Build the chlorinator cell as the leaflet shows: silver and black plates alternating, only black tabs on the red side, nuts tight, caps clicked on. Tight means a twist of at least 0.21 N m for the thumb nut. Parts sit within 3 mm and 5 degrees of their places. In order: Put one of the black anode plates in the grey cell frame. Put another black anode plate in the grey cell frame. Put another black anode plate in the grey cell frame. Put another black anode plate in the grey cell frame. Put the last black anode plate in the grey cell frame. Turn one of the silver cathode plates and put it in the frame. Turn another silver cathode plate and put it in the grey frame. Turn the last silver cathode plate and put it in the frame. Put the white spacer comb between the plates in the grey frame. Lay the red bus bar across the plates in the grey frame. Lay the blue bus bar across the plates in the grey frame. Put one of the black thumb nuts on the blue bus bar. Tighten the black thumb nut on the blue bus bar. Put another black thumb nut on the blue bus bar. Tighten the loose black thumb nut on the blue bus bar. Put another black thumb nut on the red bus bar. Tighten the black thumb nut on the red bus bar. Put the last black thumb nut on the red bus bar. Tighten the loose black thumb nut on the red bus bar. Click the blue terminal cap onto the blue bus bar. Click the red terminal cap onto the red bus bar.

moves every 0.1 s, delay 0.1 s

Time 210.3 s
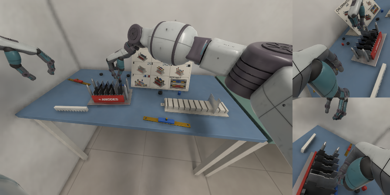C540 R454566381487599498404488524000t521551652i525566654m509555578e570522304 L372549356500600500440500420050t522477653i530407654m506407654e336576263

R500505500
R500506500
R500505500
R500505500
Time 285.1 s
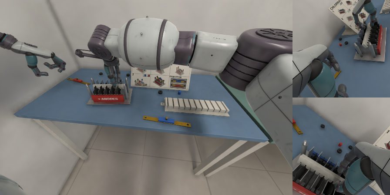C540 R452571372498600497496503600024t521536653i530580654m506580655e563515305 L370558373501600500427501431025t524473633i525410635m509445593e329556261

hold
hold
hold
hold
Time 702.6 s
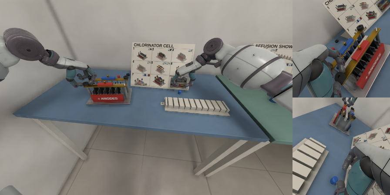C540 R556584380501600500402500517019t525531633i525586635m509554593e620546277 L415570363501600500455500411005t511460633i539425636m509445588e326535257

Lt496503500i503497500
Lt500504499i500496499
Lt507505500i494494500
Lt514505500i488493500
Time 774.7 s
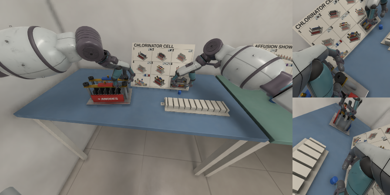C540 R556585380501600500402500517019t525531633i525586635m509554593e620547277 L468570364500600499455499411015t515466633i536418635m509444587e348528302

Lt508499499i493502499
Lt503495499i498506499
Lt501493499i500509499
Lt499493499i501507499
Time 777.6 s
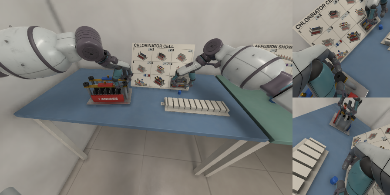C540 R556585380501600500402500517019t525531633i525586635m509554593e620547277 L468570364500600499455499411012t521465633i531422635m509444587e348528302

Lt495490498i504508498
Lt497490498i502507498
Lt496496500i503502500
Lt497499500i504499500
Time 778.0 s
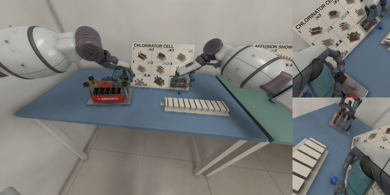C540 R556585380501600500402500517019t525531633i525586635m509554593e620547277 L468570364500600499455499411007t512462633i539426635m509444587e347528302

Lt496502500i503496500
Lt499503500i502496500
Lt505504500i496494500
Lt512505500i489494500
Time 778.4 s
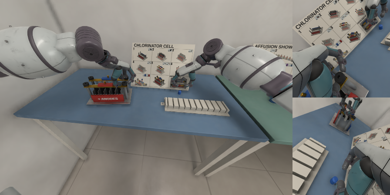C540 R556585380501600500402500517019t525531633i525586635m509554593e620547277 L468570364500600499455499411009t508463633i542423635m509444587e348528302

Lt515504500i486494500
Lt512502500i489498500
Lt506498499i494503499
Lt502495499i498507499
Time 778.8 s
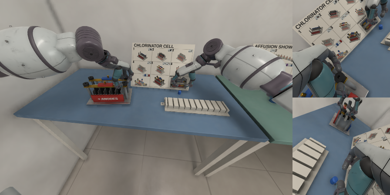C540 R556585380501600500402500517019t525531633i525586635m509554593e620547277 L468570364500600499455499411018t523468634i528416635m509444587e348528302

Lt501493498i500509498
Lt499493499
Li502506498
Lt497493498i504505498
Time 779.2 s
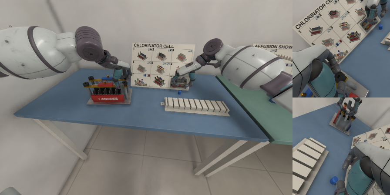C540 R556585380501600500402500517019t525531633i525586635m509554593e620547277 L468570364500600499455499411014t525466633i526421634m509444587e348528302

Lt496493498i505506499
Lt495492498i506507498
Lt494491498i505508498
Lt495491498i504508498
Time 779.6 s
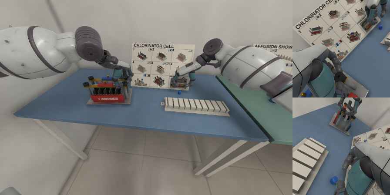C540 R556585380501600500402500517019t525531633i525586635m509554593e620547277 L468570364500600499455499411012t519465634i532422635m509444587e348528302

Lt497490498i503507498
Lt499491498i502507498
Lt497498500i504500500
Lt496502500i504497500
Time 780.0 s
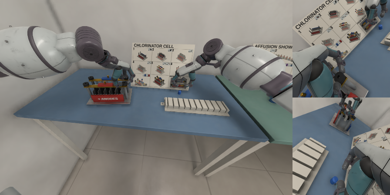C540 R556585380501600500402500517019t525531633i525586635m509554593e620547277 L468570364500600499455499411006t511461634i539426635m509444587e348528302

Lt497503500i503495500
Lt502504499i499494500
Lt509505500i492493500
Lt514505500i486494500
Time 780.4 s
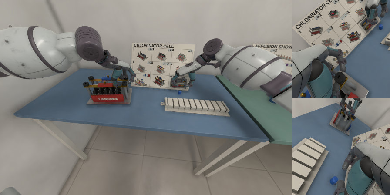C540 R556585380501600500402500517019t525531633i525586635m509554593e620547277 L468570364500600499455499411010t509463633i543422635m509444587e348528302

Lt514504500i487496500
Lt509500499i492501499
Lt504496499i497506499
Lt501493499i499509499
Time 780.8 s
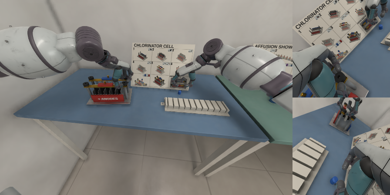C540 R556585380501600500402500517019t525531633i525586635m509554593e620547277 L468570364500600499455499411018t524468633i527416635m509444587e348528302

Lt499493499i500508499
Li502505499
Lt497494498i503505498
Lt496494498i504505498
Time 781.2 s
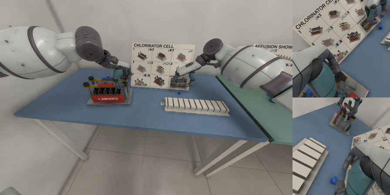C540 R556585380501600500402500517019t525531633i525586635m509554593e620547277 L468570364500600499455499411013t524466633i527421635m509444587e348528302

Lt495493498i505506498
Lt494492498i505507498
Lt494491498i505507498
Lt496490498i504507498
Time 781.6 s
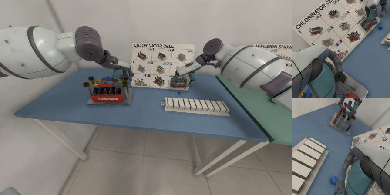C540 R556585380501600500402500517019t525531633i525586635m509554593e620547277 L468570364500600499455499411011t518464633i533423635m509444587e348528302

Lt497490499i502507499
Lt497497500i504501500
Lt496500500i504498500
Lt496502500i503496500
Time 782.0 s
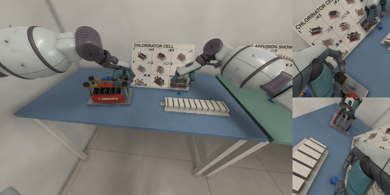C540 R556585380501600500402500517019t525531633i525586635m509554593e620547277 L468570364500600499455499411005t511461634i540426635m509444587e348528302

Lt500504500i501495500
Lt507505500i495494500
Lt513505500i488494500
Lt515504500i486495500
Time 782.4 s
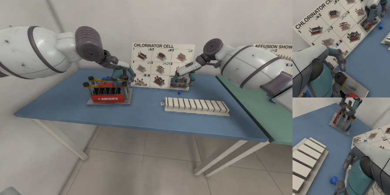C540 R556585380501600500402500517019t525531633i525586635m509554593e620547277 L468570364500600499455499411012t510464634i541421635m509444587e348528302

Lt511501500i490499500
Lt505498499i495503499
Lt502494499i499507499
Lt501493498i500508498
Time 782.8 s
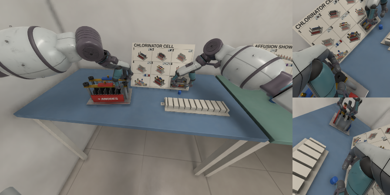C540 R556585380501600500402500517019t525531633i525586635m509554593e620547277 L468570364500600499455499411017t525468634i527417635m509444587e348528302

Lt499493499i501506499
Lt498494498i502505498
Lt497494498i504505498
Lt496493498i505506498
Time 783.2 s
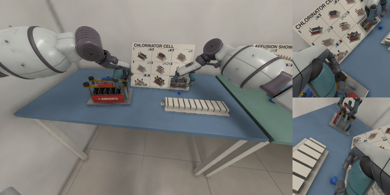C540 R556585380501600500402500517019t525531633i525586635m509554593e620547277 L468570364500600499455499411013t523466634i528421634m509444587e347528302

Lt494492498i505506498
Lt494491498i505507498
Lt495490498i504508498
Lt497490498i503508498
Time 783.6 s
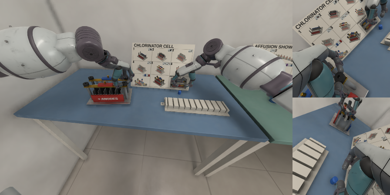C540 R556585380501600500402500517019t525531633i525586635m509554593e620547277 L468570364500600499455499411010t515464634i536424634m509444587e347528302

Lt498491498
Lt496499500i503499501
Lt496501500i504496501
Lt498503499i503495500
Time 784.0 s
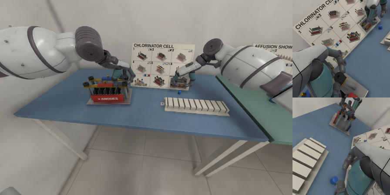C540 R556585380501600500402500517019t525531633i525586635m509554593e620547277 L468570364500600499455499411007t509462634i540426635m509444587e347528302

Lt504504500i498494500
Lt511505500i491494500
Lt515504500i486494500
Lt513502500i488497500
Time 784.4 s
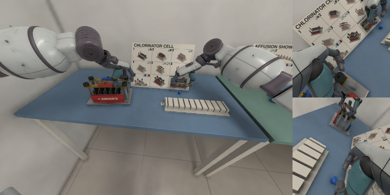C540 R556585380501600500402500517019t525531633i525586635m509554593e620547277 L468570364500600499455499411015t515466633i536418635m509444587e348528302

Lt507499499i492502499
Lt503496499i497506499
Lt501493498i500509498
Lt499494499
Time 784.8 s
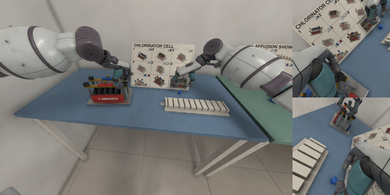C540 R556585380501600500402500517019t525531633i525586635m509554593e620547277 L468570364500600499455499411014t525466633i526420634m509444587e348528302

Lt498494499i502506499
L500500500t497494499i503505499
Lt496494498i505506498
Lt495493498i505506498
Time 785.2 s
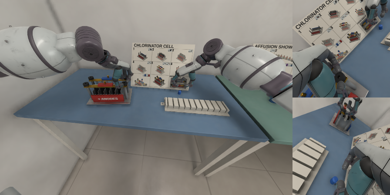C540 R556585380501600500402500517019t525531633i525586635m509554593e620547277 L468570364500600499455499411012t523465634i528421635m509444587e348528302

Lt494492498i505507498
Lt495491498i505508498
Lt496491498i504508498
Lt498491498i502507498
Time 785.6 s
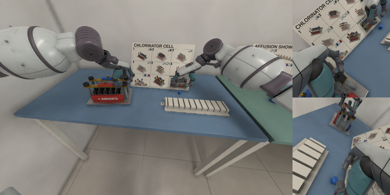C540 R556585380501600500402500517019t525531633i525586635m509554593e620547277 L468570364500600499455499411008t514462633i537425635m509444587e347528302

Lt497498500i503501500
Lt496502500i503497500
Lt496503500i503496500
Lt500504500i499495500
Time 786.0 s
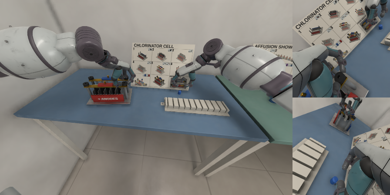C540 R556585380501600500402500517019t525531633i525586635m509554593e620547277 L468570364500600499455499411007t509461633i542425635m509444587e347528302

Lt507505500i493493500
Lt514505500i488493500
Lt515504500i487495500
Lt510501500i491500500
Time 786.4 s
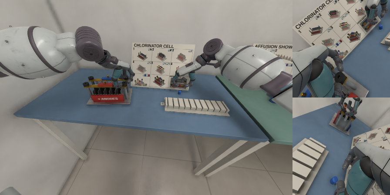C540 R556585380501600500402500517019t525531633i525586635m509554593e620547277 L468570364500600499455499411017t518467633i533417635m509444587e347528302

Lt505497499i496505499
Lt501493499i499508499
Lt499493498i500508498
Lt499494499i501506499
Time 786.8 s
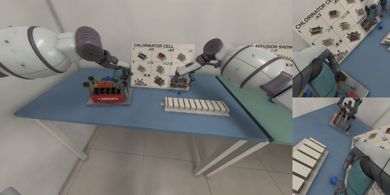C540 R556585380501600500402500517019t525531633i525586635m509554593e620547277 L468570364500600499455499411013t525466633i527421634m509444587e347528302

Lt498494499i503505499
Lt496494498i504505498
Lt495493498i505506498
Lt494492498i505507498
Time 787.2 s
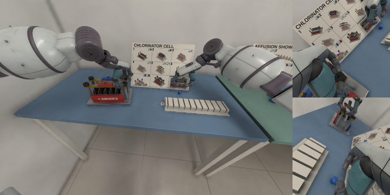C540 R556585380501600500402500517019t525531633i525586635m509554593e620547277 L468570364500600499455499411012t522465633i530421635m509444587e347528302

Lt494491498i505507498
Lt495491498i504507498
Lt497491498i503507498
Lt497497500i504502500
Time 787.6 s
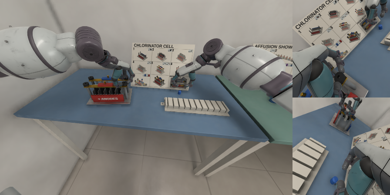C540 R556585380501600500402500517019t525531633i525586635m509554593e620547277 L468570364500600499455499411007t513462633i538425634m509444587e347528302

Lt497500500i504499500
Lt496502500i503496500
Lt498503500i501495500
Lt505504500i496494500
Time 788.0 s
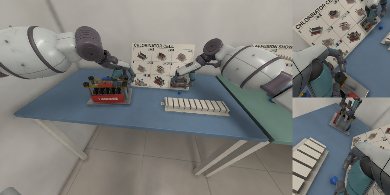C540 R556585380501600500402500517019t525531633i525586635m509554593e620547277 L468570364500600499455499411008t508462633i542424634m509444587e347528302

Lt512505500i490494500
Lt515504500i486495500
Lt512502500i489498500
Lt507498499i494502499
